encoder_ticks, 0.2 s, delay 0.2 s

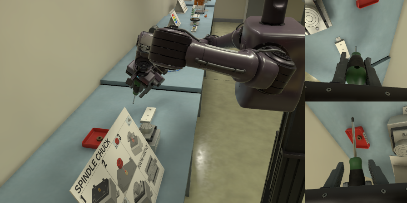R joints 53 48 -53 118 -61 -36 56, 545 -82 225, 61 36 -70, -79 35 -50, 51. L joints 109 26 -109 102 -42 3 59, 537 -58 254, 29 -50 -82, 86 -24 45, 31. Torso joints 782. Base. Camera 240 1005 741, 19 -87 -45, -98 -21 0
2649,2598,1445,3391,1358,1636,2687,51,3288,2344,807,3204,1569,2085,2717,31,782,0,0,2048

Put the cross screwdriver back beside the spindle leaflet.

2649,2598,1445,3391,1357,1637,2688,0,3288,2343,807,3203,1568,2087,2718,55,782,0,0,2048
